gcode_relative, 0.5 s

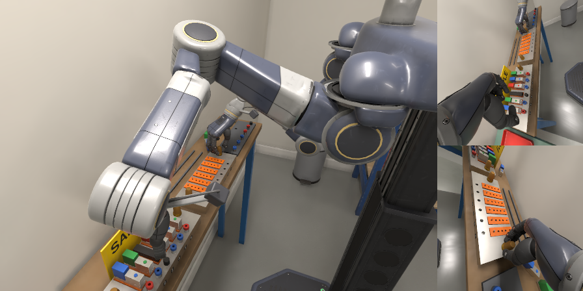R 452 -135 38, 0 0 -100, 63 77 0, 13, tips 15 32 124, 24 59 125, 6 61 126, -10 40 61, -21 39 55. L 368 397 177, 0 0 -100, -58 82 0, 18, tips 17 -23 106, 17 -70 107, 6 -44 74, -10 -40 66, -21 -39 60. Base. Camera 156 661 581, 30 -80 -52, -93 -36 2

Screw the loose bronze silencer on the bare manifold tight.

T1 G91 G1 X0.8 Y0.3 Z0.2 A-0.3 B0.0 C-58.1 S0.1
T1 M100 (index) -0.3 -0.9 -0.4
T1 M100 (ring) 0.1 -0.1 -2.7
T1 M100 (little) -0.5 -0.2 -1.4
T2 G91 G1 X0.1 Y0.5 Z-0.2 A0.0 B0.0 C0.0 S18.5
